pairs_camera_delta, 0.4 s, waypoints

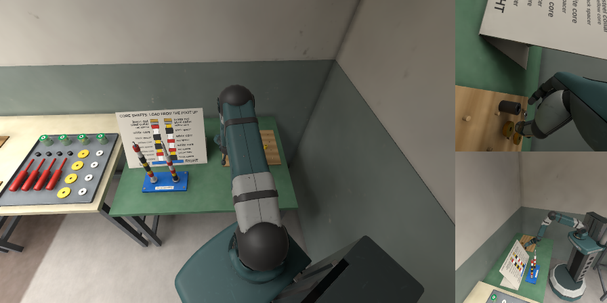R -5 -47 1124, 42 9 90, -76 -51 41, 24, tips 15 19 125, 15 74 125, 6 43 74. Base. Head -36 52. Camera 1645, 0 -62 -78

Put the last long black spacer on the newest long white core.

position x=-2 y=+15 z=+22 rotation rx=+0.2 ry=-0.3 rz=-0.4 grip=+1 thumb thumb_x=+0 thumb_y=-1 thumb_z=+0 index index_x=+0 index_y=+1 index_z=+0 middle middle_x=+0 middle_y=+0 middle_z=+0 | base forward=+1 left=+0 turn_left=+0.0
